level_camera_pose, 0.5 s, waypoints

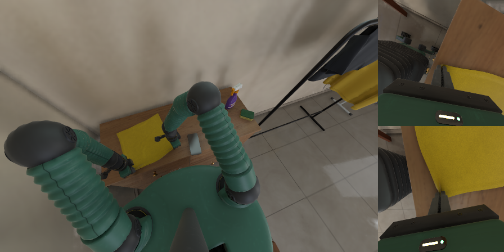R -91 809 285, 1 100 -2, -52 3 85, 4. L -338 808 131, 1 100 -2, -53 2 85, 4. Base. Head -20 62. Camera 825, 0 88 47, 100 0 0
R477702321501600498448503585004 L415702283501600498447502585004 B500500500 E500500

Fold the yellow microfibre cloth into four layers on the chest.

R483696312506599490448511585002 L421695273505599491448510585001
